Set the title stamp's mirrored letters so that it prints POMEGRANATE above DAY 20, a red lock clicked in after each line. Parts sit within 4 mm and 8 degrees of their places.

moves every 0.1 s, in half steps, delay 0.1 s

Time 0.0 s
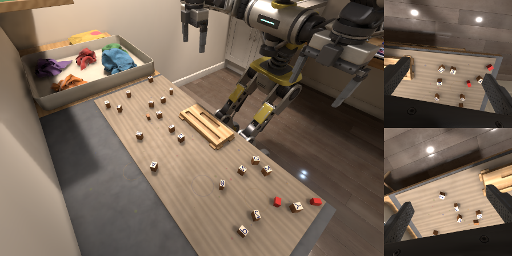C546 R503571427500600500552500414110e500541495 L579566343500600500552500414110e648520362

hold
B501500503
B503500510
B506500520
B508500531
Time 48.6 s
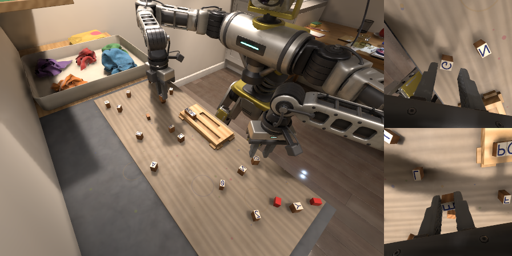C546 R473607392500600500568500427019e454551462 L553615328499600500400499503032e618560294

R524500487500534500500
R526498485500534500500
R526498485498536499500
R524500487498536499500
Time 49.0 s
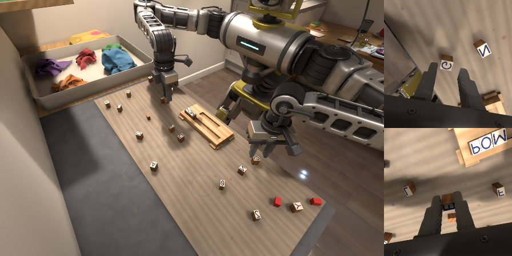C546 R479607389499600500546500411019e454551457 L553615328500600500400500503032e618560294

R524502487500534500500
R524502487500534500500
R524500487500534500500
R524500487500536500500e502490473
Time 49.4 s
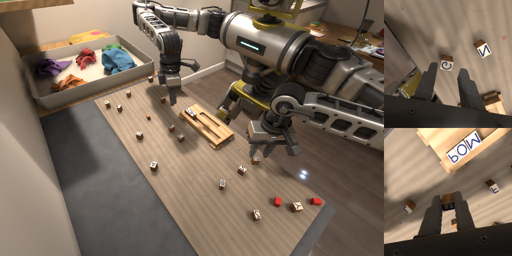C546 R484607386500600500521500402019e454550452 L553615328500600500400499503032e618560294

R526500485500536500500
R524500487498534499500
R524502487500534497500
R526500485500536500500
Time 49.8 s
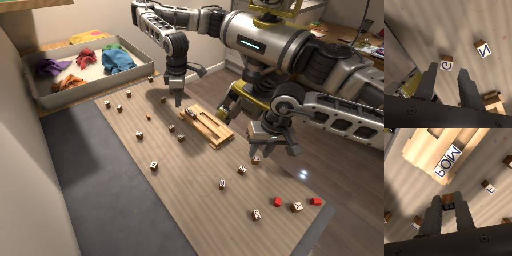C546 R489607383500600499494499400019e454549446 L553615328500600500400500503032e618559294

R524500484500536500500
R524500487500534500500
R524500487500534500500
R524500487500534500500
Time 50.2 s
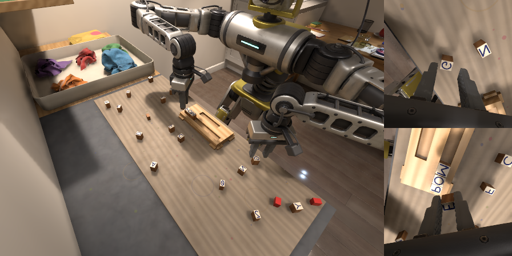C546 R495607379500600500468500405019e455549440 L553615328500600500400500503032e618559294

R524500487500536500500e508490475
R524502487500536500500
R526502485500534500500
R526504485498534499500
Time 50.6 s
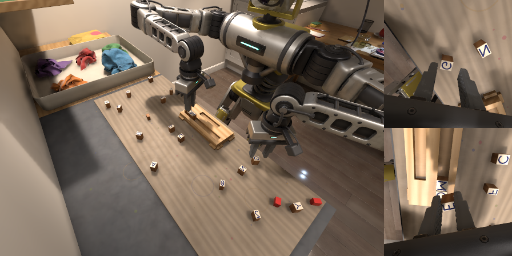C546 R500608376500600500444500417019e457547434 L553615328500600500400499503032e618560294

R523508485498534499500
R522518487500532500500
R520526488500528500500
R512530492500518500500
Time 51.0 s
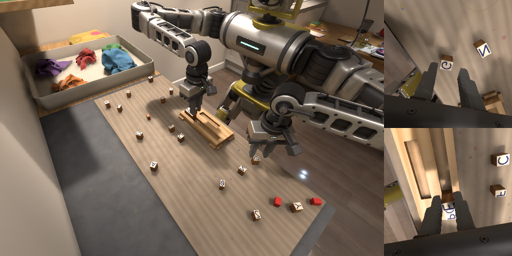C546 R505611373500600500425500434019e458547428 L553615328499600500400499503032e618560294

R503528497
R500516500
hold
hold
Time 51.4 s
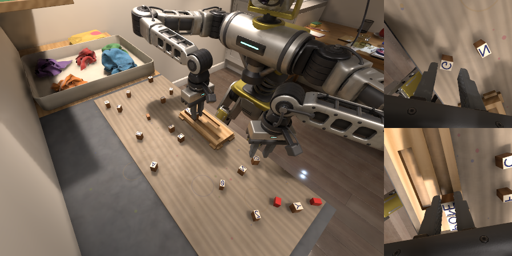C546 R506615372500600500421500438019e459550426 L553615328500600500400499503032e618560294

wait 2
R499502502
R499504502
R500506503
R502506501
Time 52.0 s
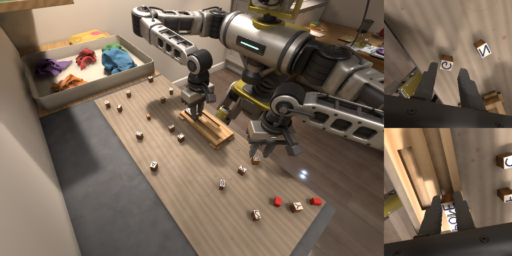C546 R506616373500600500422500438019e459550426 L553615328499600500400499503032e618560294

R500506500
R500506500
R500508500
R500508500
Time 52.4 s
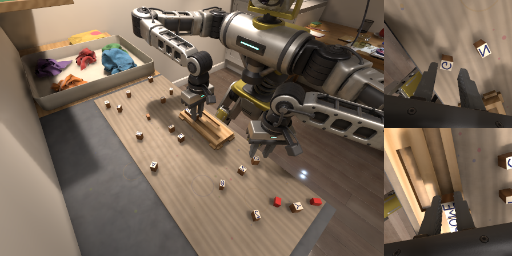C546 R506617373500600500422500438019e459551426 L553615328499600500400499503032e618560294

R500508500
R500506500
R499504502
hold
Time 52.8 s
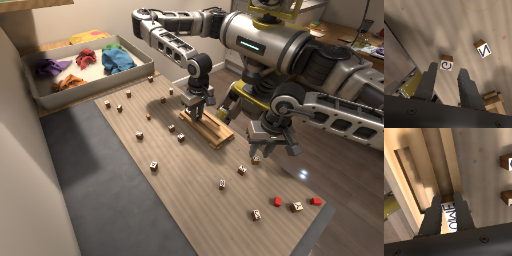C546 R506619373500600500422500438019e459552426 L553615328499600500400499503032e618560294

R499500502
R499500502
hold
R499500502
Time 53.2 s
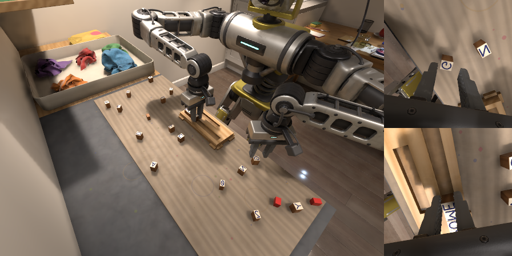C546 R506619373500600500422500438019e459552426 L553615328499600500400499503032e618560294

hold
R499500502
R497500503
hold
hold
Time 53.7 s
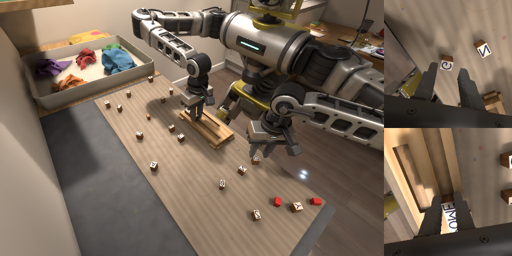C546 R506619373500600500422500438019e458552427 L554615328499600500400499503032e618560294

R497500503
hold
R500500500500500500500
hold
hold
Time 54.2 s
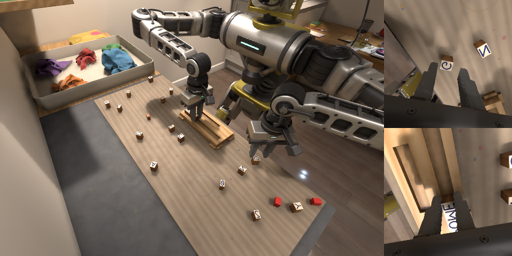C546 R506619373500600499422500438019e458552427 L554615328499600500400499503032e618560294

hold
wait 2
R499500502502500501514
R499498502502500501508
R500488500502500501500
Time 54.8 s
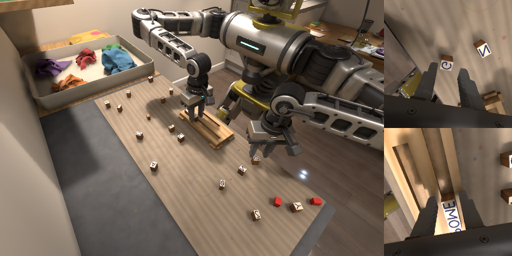C546 R506619374500600500422500438033e458552427 L553615328499600500400499503032e618560294

R499476502
R486464507500494500500
R469458515500488500504
R446470530500482500500
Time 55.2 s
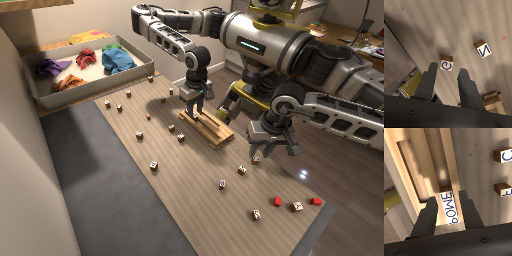C546 R504613375499600500424500435033e458550428 L553615328499600500400499503032e618560294

R428486541500474500500
R420496548501470498500
R419500546501470498500
R417502545502470501500
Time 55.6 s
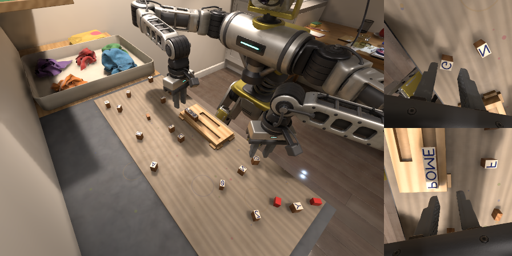C546 R488609384500600500438500422027e454549445 L553615328499600500400499503032e618560294

R416502547502470501504
R417500548500470500500
R417498548500468500500e509500570
R419498546502468501500
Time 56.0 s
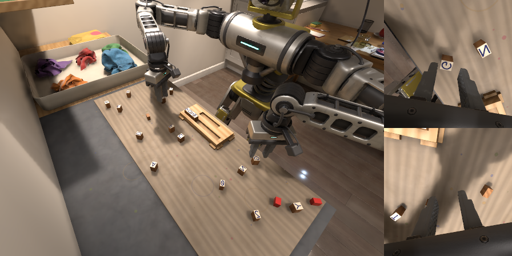C546 R470610395500600500457500410031e454552463 L553615328499600500400499503032e618560294

R419498546502470501500
R417500548500470500500
R417500548500470500500
R419500546500468500500
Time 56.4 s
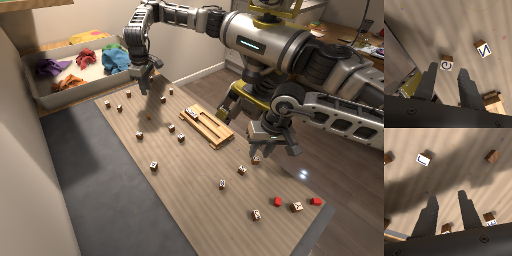C546 R452609405500600500479500402031e457553476 L553615328499600500400499503032e618560294

R417500545500468503500
R419506546500470503500
R427512543500474500500
R451520527500482500500
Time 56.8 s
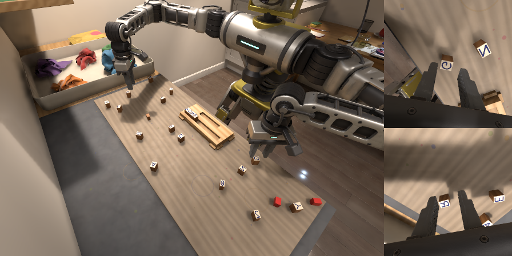C546 R434610416500600500502500400031e459554483 L553615328499600500400499503032e618560294

R480522512
R496514502502498501500
R500504500
hold
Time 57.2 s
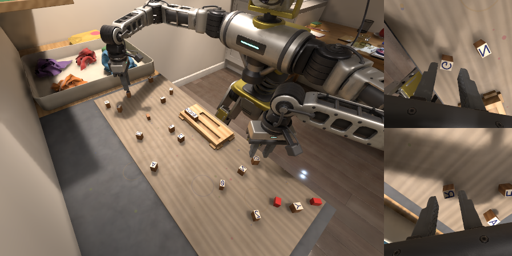C546 R429614418500600500508500400031e460556484 L553615328499600500400499503032e618560294

hold
L503512497500498500500
L504524495500496500500
L504530498
